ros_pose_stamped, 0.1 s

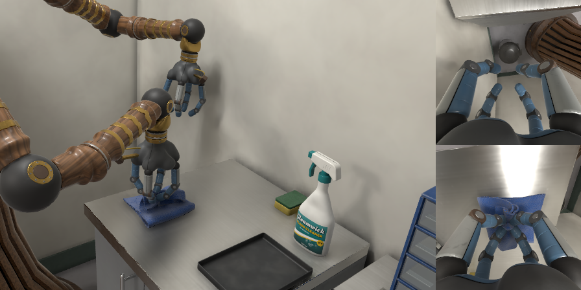R 522 -13 55, 0 0 -100, 9 100 0, 13, tips 0 -18 174, 15 0 173, 2 15 173, -15 -2 173. L 519 400 169, -8 -7 -99, -9 -99 8, 52, tips 0 36 179, 36 0 179, 0 -36 179, -36 0 179. Camera 759 -1069 735, -6 90 -42, 99 10 8
right_pose: {position: {x: 0.5216, y: -0.0126, z: 0.0545}, orientation: {x: 0.044, y: 0.999, z: -0.002, w: 0.000}}
right_gripper: {position: 0.0131}
right_thumb: {thumb_x: 0.0000, thumb_y: -0.0176, thumb_z: 0.1743}
right_index: {index_x: 0.0155, index_y: 0.0001, index_z: 0.1729}
right_middle: {middle_x: 0.0018, middle_y: 0.0151, middle_z: 0.1726}
right_ring: {ring_x: -0.0149, ring_y: -0.0017, ring_z: 0.1727}
left_pose: {position: {x: 0.5194, y: 0.3998, z: 0.1690}, orientation: {x: 0.998, y: -0.045, z: -0.037, w: 0.038}}
left_gripper: {position: 0.0521}
left_thumb: {thumb_x: 0.0000, thumb_y: 0.0358, thumb_z: 0.1788}
left_index: {index_x: 0.0359, index_y: 0.0002, index_z: 0.1786}
left_middle: {middle_x: -0.0004, middle_y: -0.0358, middle_z: 0.1791}
left_ring: {ring_x: -0.0358, ring_y: 0.0000, ring_z: 0.1789}

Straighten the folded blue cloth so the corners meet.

right_pose: {position: {x: 0.5223, y: -0.0102, z: 0.0539}, orientation: {x: 0.044, y: 0.999, z: -0.002, w: 0.000}}
right_gripper: {position: 0.0006}
right_thumb: {thumb_x: 0.0000, thumb_y: 0.0024, thumb_z: 0.1613}
right_index: {index_x: -0.0126, index_y: 0.0000, index_z: 0.1537}
right_middle: {middle_x: 0.0003, middle_y: -0.0119, middle_z: 0.1533}
right_ring: {ring_x: 0.0106, ring_y: 0.0000, ring_z: 0.1544}
left_pose: {position: {x: 0.5193, y: 0.4001, z: 0.1689}, orientation: {x: 0.998, y: -0.045, z: -0.037, w: 0.038}}
left_gripper: {position: 0.0522}
left_thumb: {thumb_x: 0.0000, thumb_y: 0.0359, thumb_z: 0.1788}
left_index: {index_x: 0.0360, index_y: 0.0002, index_z: 0.1786}
left_middle: {middle_x: -0.0004, middle_y: -0.0359, middle_z: 0.1790}
left_ring: {ring_x: -0.0359, ring_y: 0.0000, ring_z: 0.1789}
